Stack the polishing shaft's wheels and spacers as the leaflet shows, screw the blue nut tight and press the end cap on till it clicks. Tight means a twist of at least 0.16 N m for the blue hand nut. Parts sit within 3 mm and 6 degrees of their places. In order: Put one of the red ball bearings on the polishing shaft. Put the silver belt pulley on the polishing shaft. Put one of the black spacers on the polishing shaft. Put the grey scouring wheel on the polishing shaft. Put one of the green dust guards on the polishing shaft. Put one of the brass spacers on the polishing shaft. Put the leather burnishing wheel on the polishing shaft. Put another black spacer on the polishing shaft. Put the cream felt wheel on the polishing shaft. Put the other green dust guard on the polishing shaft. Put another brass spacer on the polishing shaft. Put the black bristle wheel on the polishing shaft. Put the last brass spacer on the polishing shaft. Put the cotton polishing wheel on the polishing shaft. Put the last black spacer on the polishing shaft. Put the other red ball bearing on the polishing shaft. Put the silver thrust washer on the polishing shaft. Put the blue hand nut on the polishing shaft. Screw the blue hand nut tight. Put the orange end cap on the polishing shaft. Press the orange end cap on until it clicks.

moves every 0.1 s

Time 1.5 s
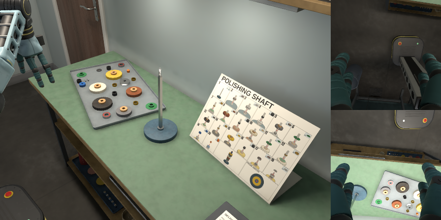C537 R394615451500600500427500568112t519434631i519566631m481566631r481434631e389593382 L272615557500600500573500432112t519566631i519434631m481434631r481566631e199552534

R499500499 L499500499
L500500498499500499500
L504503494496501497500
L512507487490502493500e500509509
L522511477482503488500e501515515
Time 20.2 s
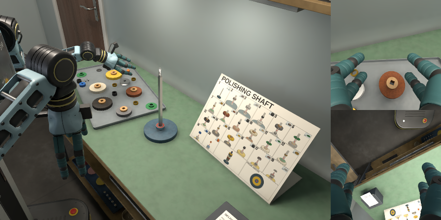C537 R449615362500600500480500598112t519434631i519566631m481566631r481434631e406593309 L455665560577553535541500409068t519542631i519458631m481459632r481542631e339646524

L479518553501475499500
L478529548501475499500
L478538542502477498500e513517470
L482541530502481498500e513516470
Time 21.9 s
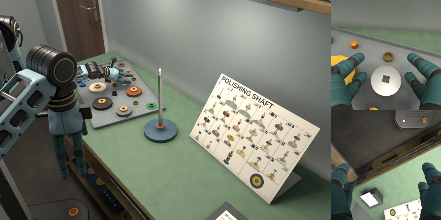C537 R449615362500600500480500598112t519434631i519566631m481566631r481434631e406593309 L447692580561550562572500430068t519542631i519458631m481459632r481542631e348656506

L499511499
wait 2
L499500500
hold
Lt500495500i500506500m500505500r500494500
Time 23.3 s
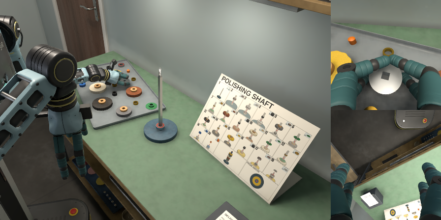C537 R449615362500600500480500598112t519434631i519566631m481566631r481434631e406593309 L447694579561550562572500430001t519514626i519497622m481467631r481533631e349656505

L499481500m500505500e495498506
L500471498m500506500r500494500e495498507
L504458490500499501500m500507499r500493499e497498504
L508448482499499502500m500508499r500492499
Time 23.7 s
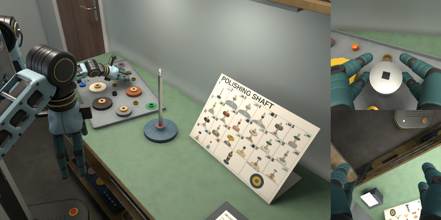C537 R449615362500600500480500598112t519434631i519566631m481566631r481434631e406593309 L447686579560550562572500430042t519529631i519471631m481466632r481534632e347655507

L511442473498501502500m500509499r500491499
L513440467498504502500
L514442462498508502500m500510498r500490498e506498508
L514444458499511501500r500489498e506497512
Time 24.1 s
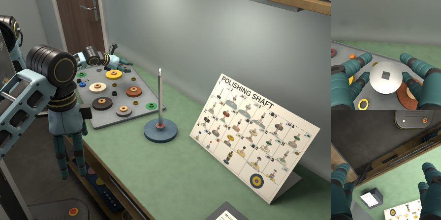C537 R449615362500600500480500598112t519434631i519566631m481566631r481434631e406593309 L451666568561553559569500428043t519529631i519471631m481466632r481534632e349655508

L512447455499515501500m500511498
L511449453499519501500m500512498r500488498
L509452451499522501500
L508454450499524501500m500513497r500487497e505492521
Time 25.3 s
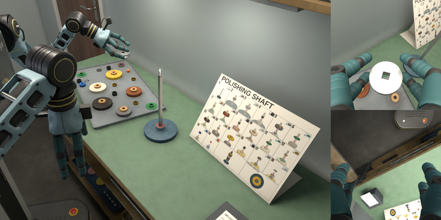C537 R449615362500600500480500598112t519434631i519566631m481566631r481434631e406593309 L458625522583556503503501400043t519530631i519470631m481467631r481533631e359647525

L512473462499526499500
L515476462499526498500m500519496r500481496
L520480463499525497500
L526484464499525497500m500520496r500480496
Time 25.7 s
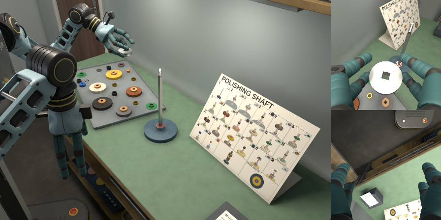C537 R449615362500600500480500598112t519434631i519566631m481566631r481434631e406593309 L463616507580555476471500404043t519530631i519470631m481467631r481533631e370643529

L532488465498525497500m500521496r500479496
L535492467498524497500
L534495472497521496500m500522495r500478495
L529497478498517496500
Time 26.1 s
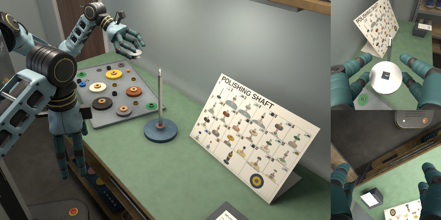C537 R450615362500600500480500598112t519434631i519566631m481566631r481434631e406593309 L475613495572552454446500416043t519530631i519470631m481467631r481533631e382639527

L518498486m500523495r500477495
L508498494499505498500
L502499499m500524494r500476494
hold
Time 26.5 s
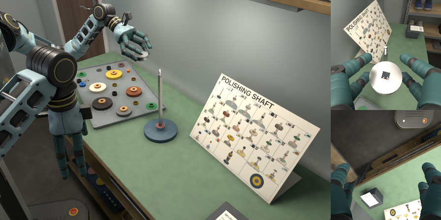C537 R449615362500600500480500598112t519434631i519566631m481566631r481434631e406593309 L480613491568550447438500422043t519530631i519470631m481467631r481533631e387638526

Lm500525494
L501499499r500475494
L509500492m500526493
L519500484r500474493
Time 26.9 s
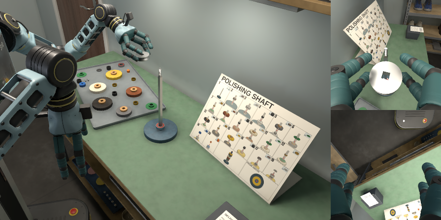C537 R449615362500600500480500598112t519434631i519566631m481566631r481434631e406593309 L481613490568550446438500422043t519530631i519470631m481467631r481533631e387638525

L531501475500499500500m500527493
L538501470r500473493
L536501470m500528492
L529501475r500472492
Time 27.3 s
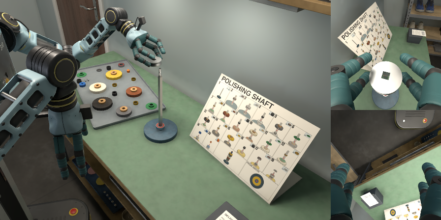C537 R450615362500600500480500598112t519434631i519566631m481566631r481434631e406593309 L494614480568550447438500421043t519530631i519470631m481467631r481533631e396635520

L518503484m500529492
L510506491r500471492
L504509497m500530491
L501511499r500470491
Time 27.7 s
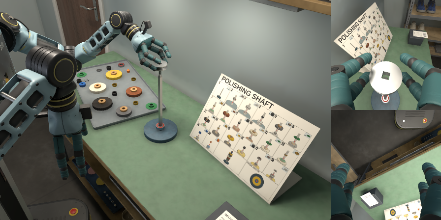C537 R449615362500600500480500598112t519434631i519566631m481566631r481434631e406593309 L498616477568550447439500421043t519530631i519470631m481467631r481533631e400634516

L499515500
L498519501m500531491
L498521501m500531490r500469490
L498520501m500532490
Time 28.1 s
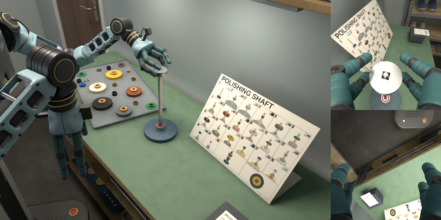C537 R449615362500600500480500598112t519434631i519566631m481566631r481434631e406593309 L498622477569550447439500421043t519530631i519470631m481467631r481533631e397636516

L499518501r500468490
L499514501m500533490
L499509501m500533489
Lr500467489
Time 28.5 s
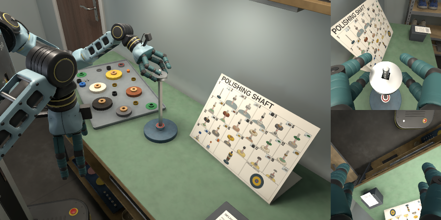C537 R449615362500600500480500598112t519434631i519566631m481566631r481434631e406593309 L498627477569550447439500421043t519530631i519470631m481467631r481533631e395639516

Lm500534489
Lm500534488r500466489
hold
L499501500m500535488r500465488
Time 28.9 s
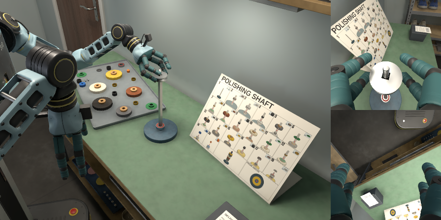C537 R449615362500600500480500598112t519434631i519566631m481566631r481434631e406593309 L498627477569550447439500421043t519530631i519470631m481468631r481533631e395639516

L499510500
L499522500m500536487
L499538501r500464487
L499549501
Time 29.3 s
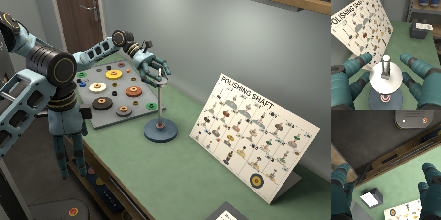C537 R449615362500600500480500598112t519434631i519566631m481566631r481434631e406593309 L498636477568550447439500421043t519530631i519470631m481468631r481533631e392641515

L498557500r500463487
L498560500m500537486
L499561500r500463486
L499561501m500538486r500462486
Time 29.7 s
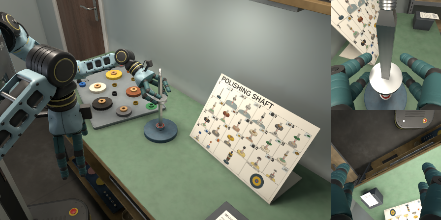C537 R449615362500600500480500598112t519434631i519566631m481566631r481434631e406593309 L498656477568550447439500421043t519530631i519470631m481468631r481533631e386646512

L499561500
L498561500m500538485r500461485
L498556500
L499551501m500539485
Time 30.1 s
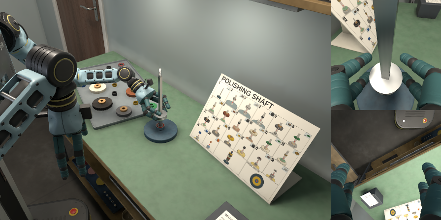C537 R449615362500600500480500598112t519434631i519566631m481566631r481434631e406593309 L498677477568550447438500421043t519530631i519470631m481468631r481533631e384649509

L499539501r500460485
L498528500
L498515500r500460484
Lm500540484
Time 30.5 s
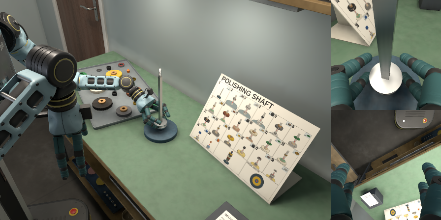C537 R449615362500600500480500598112t519434631i519566631m481566631r481434631e406593309 L498686477569550447439500421043t519530631i519470631m481468631r481532631e384649506

L499501501r500459484
hold
hold
Lm500541484
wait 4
Lt500512500i500487500m500530490r500469490
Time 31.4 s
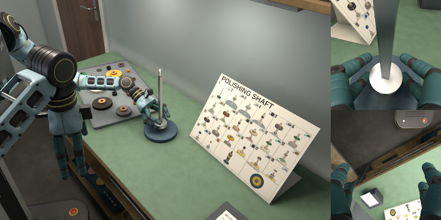C537 R449615362500600500480500598112t519434631i519566631m481566631r481434631e406593309 L498686477569550447439500421043t519530631i519470631m481468631r481533631e384649506

Lm500529491r500471491
L499500501t500510500m500527492r500473492
Lm500526492r500474492
Lm500524493r500476493
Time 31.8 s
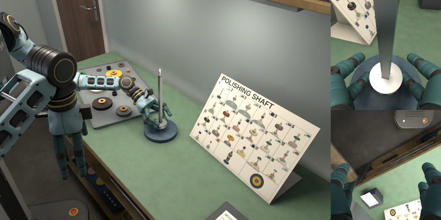C537 R449615362500600500480500598112t519434631i519566631m481566631r481434631e406593309 L498686477569550447439500421068t519542631i519458631m481468631r481533631e384649506

Lm500522494r500477494
L499498500m500520494r500479494
L497497501m500519495r500480495
L491496506m500517495r500482495
L483494513m500516496r500484496
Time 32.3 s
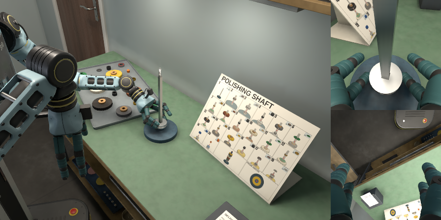C537 R450615362500600500480500598112t519434631i519566631m481566631r481434631e406593309 L498686477569550447439500421068t519542631i519458631m481467631r481533631e383650506

L472489525m500514497r500485497
L464484535m500512498r500487497
L459481542500501500500m500500501r500495499
L458480546m500484502r500515502
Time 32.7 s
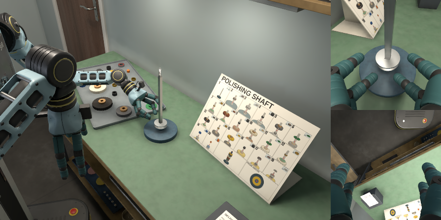C537 R449615362500600500480500598112t519434631i519566631m481566631r481434631e406593309 L487681487569550447439501421068t519542631i519458631m481478629r481521628e373651514

L458478549m500481502r500520503
L458477551m500484501r500518502
L459478552500502501500
L459479553r500505500
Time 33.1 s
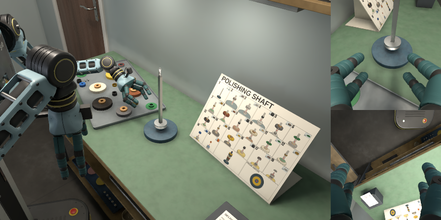C537 R449615362500600500480500598112t519434631i519566631m481566631r481434631e406593309 L473674504568550447439500421068t519542631i519458631m481460631r481540631e359648524

L459483554500501500500
L459486554500499500500
L458491554500498500500
L458496554500497500500
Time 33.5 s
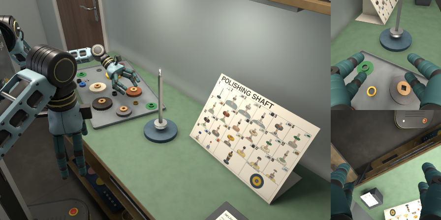C537 R449615362500600500480500598112t519434631i519566631m481566631r481434631e406593309 L459669522568551448439500421068t519542631i519458631m481458631r481542631e348644530

L457504554499496500500
L457511552499493500500
L458520549500490500500
L460527543500487500500
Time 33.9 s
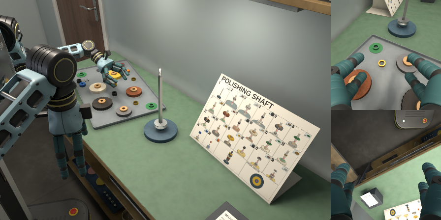C537 R449615362500600500480500598112t519434631i519566631m481566631r481434631e406593309 L445672540572550452445500417068t519542631i519458631m481458631r481542631e338641530

L468531533500486500500
L477529522500487500500
L488520512500491500500
L494511505
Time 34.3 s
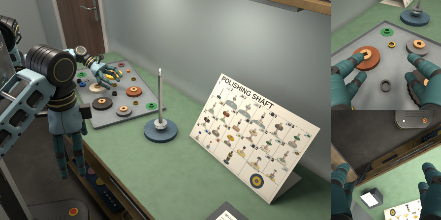C537 R449615362500600500480500598112t519434631i519566631m481566631r481434631e406593309 L436681549578550463457500410068t519542631i519458631m481458631r481542631e333643525

hold
L499501500501499500500
hold
hold
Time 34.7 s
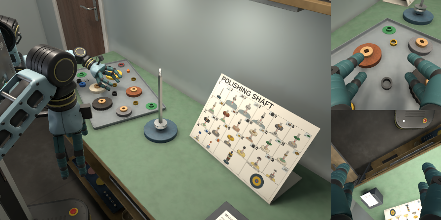C537 R449615362500600500480500598112t519434631i519566631m481566631r481434631e406593309 L436682550579550465459500409068t519542631i519458631m481458631r481542631e332644524

L499508499t500494500i500506500m500506500r500494500
L499517498t500488500i500512500m500512500r500488500
L499524498t500488500i500512500m500512500r500488500
L499526498t500499500i500502500m500502500r500498500
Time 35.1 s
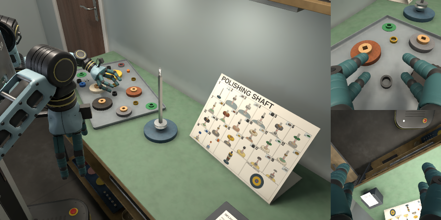C537 R449615362500600500480500598112t519434631i519566631m481566631r481434631e406593309 L436687549579550465459500409049t519532631i519467631m481467631r481533631e333645523

L499523499t500491498i500515497m500515497r500486497
L499518499t500496500i500505500m500504500r500496500
L499511499t500488497i500517496m500517496r500483496
L499505500500500500500t500500501i500500501m500500501r500500501
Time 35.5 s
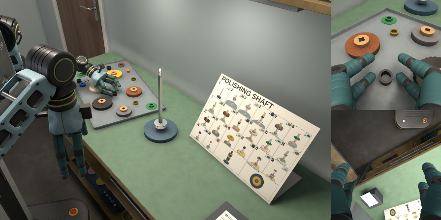C537 R449615362500600500480500598112t519434631i519566631m481566631r481434631e406593309 L436694549579550464459500409033t519525630i519476630m481476630r481524630e336646521

L499501500t500502501i500496501m500497501r500503501
Li500493502m500493502r500507502
hold
Lt500501500
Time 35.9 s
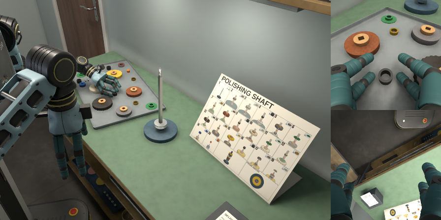C537 R449615362500600500480500598112t519434631i519566631m481566631r481434631e406593309 L436694549579550464459500409039t519527631i519473631m481473631r481527631e336647521

hold
hold
L500500500
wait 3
L499500499t500494500i500506500m500506500r500494500
L499501499t500497500i500502500m500502500r500498500
Lt500495499i500507498m500508498r500492498
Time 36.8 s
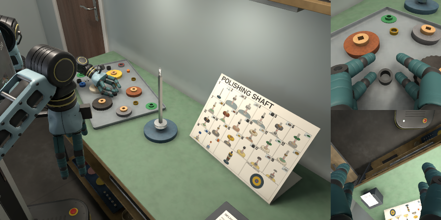C537 R449615362500600500480500598112t519434631i519566631m481566631r481434631e406593309 L436695549579550464459500409032t519524631i519476631m481476631r481524631e336647521

L499499500t500495500i500505500m500505500r500495500
hold
Lt500496501i500503501m500503501r500497501
Lt500496500i500504500m500504500r500496500
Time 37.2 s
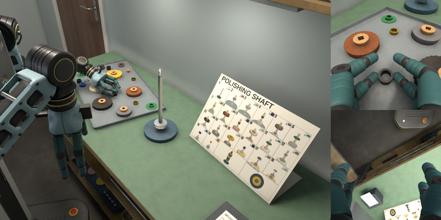C537 R449615362500600500480500598112t519434631i519566631m481566631r481434631e406593309 L436694549579550464459500409022t519519631i519481631m481480631r481520631e336647521

Lt500499500i500501500m500502500r500498500
Lt500497498i500505498m500507497r500493497
Lt500496498i500507497m500509497r500491497
Lt500499499i500503499m500505498r500495498
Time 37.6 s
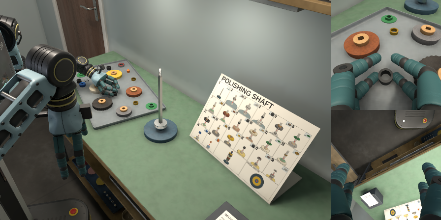C537 R449615362500600500480500598112t519434631i519566631m481566631r481434631e406593309 L436694549579550464459500409012t519515630i519486629m481482631r481518631e336647521

L499499500t500506501i500495501m500499500r500502500
L499498500t500510501i500489502m500494500r500506500
L499498500500501500500t500508501m500494500r500506500
L500498500500507500500r500505500
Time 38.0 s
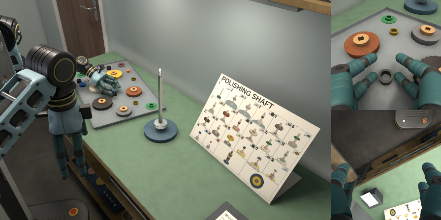C537 R449615362500600500480500598112t519434631i519566631m481566631r481434631e406593309 L436694549579550464458500409030t519523631i519478631m481477631r481523631e336647521

L500499500500514500500r500502500
L500499500500520500500
L500500501500522500500
L500500501500522500500
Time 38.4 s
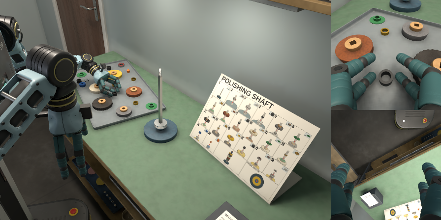C537 R449615362500600500480500598112t519434631i519566631m481566631r481434631e406593309 L436694549569550447439500420032t519524631i519476631m481475631r481525631e343645527

L500501501500521500500
L499500500500515500500
L499500500
hold
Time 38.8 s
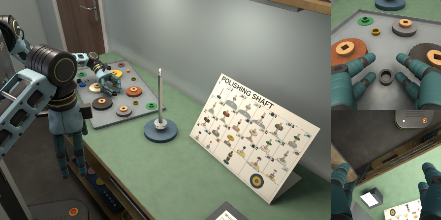C537 R450615362500600500480500598112t519434631i519566631m481566631r481434631e406593309 L436694549560549437427500431032t519524631i519476631m481475631r481525631e352642532

hold
hold
Lt500496500i500505500m500505500r500495500
hold
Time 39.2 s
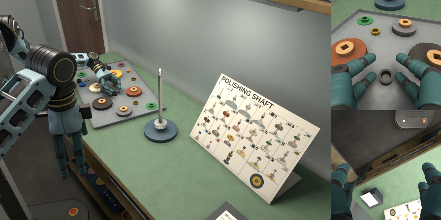C537 R449615362500600500480500598112t519434631i519566631m481566631r481434631e406593309 L436694549560550437427500431028t519522631i519478631m481477631r481523631e352642532

Lt500496500
Lt500496500i500504500m500505500r500495500
Lt500496500i500504500m500505500
Lt500501500i500501500m500501500r500499500
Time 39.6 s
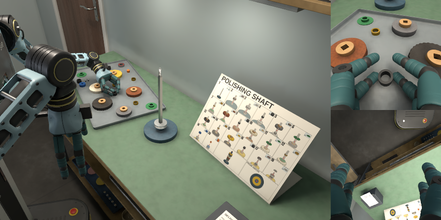C537 R449615362500600500480500598112t519434631i519566631m481566631r481434631e406593309 L436694549560550437427500431019t519517631i519483631m481481631r481519631e352642532

Lt500498499i500504498m500505498r500495498
Lt500496498i500508497m500509496r500491496
Lm500509497
Lt500496499i500506498m500509497r500490497
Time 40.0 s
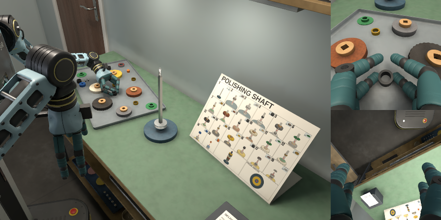C537 R449615362500600500480500598112t519434631i519566631m481566631r481434631e406593309 L436694549560550437427500431009t519514629i519489628m481482630r481518630e352642532

hold
hold
L499495500
L499490500
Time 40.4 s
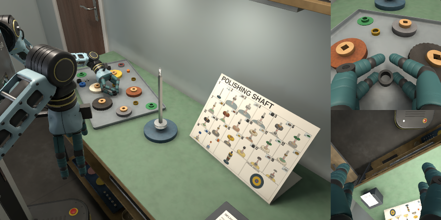C537 R449615362500600500480500598112t519434631i519566631m481566631r481434631e406593309 L436694549560550437427500431005t519513629i519491628m481482630r481518631e352642532

L499483500
L500477498500499500500
L503469492499495500500
L506463484499489499500e467500493
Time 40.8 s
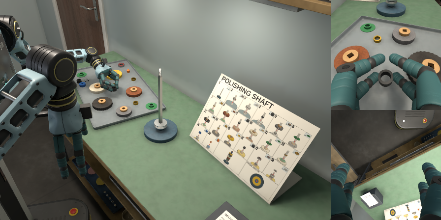C537 R449615362500600500480500598112t519434631i519566631m481566631r481434631e406593309 L437686548561550439430500429005t519513629i519491628m481482630r481518631e348641533

L512462473499482499500
L517464464499478498500
L523468456498476498500
L527471451498476498500
